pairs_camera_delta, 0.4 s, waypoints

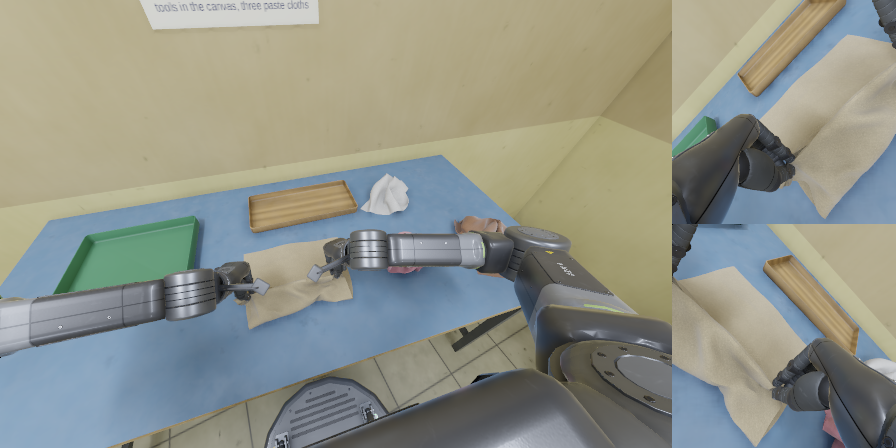R -1 129 619, 1 71 70, -47 -61 63, 0, tips 16 39 126, 21 52 126, 4 48 126, -12 47 122, -28 49 110. L -221 174 576, 1 71 70, 7 70 -71, 0, tips 14 -38 125, 22 -50 126, 4 -46 125, -13 -47 122, -28 -49 109. Base. Camera 601, 1 -67 -74

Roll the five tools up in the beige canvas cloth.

R: position x=+9 y=+8 z=-38 rotation rx=-5.0 ry=+1.2 rz=-1.1 thumb thumb_x=+1 thumb_y=+15 thumb_z=-5 index index_x=-1 index_y=-8 index_z=-3 middle middle_x=+1 middle_y=-4 middle_z=-2 ring ring_x=+0 ring_y=+0 ring_z=+0 little little_x=+0 little_y=+0 little_z=+0 | L: position x=+10 y=+8 z=-38 rotation rx=-5.1 ry=+1.2 rz=-1.2 thumb thumb_x=+2 thumb_y=-11 thumb_z=-3 index index_x=-1 index_y=+8 index_z=-3 middle middle_x=+0 middle_y=+2 middle_z=-1 ring ring_x=+0 ring_y=+0 ring_z=+0 little little_x=+0 little_y=+0 little_z=+0
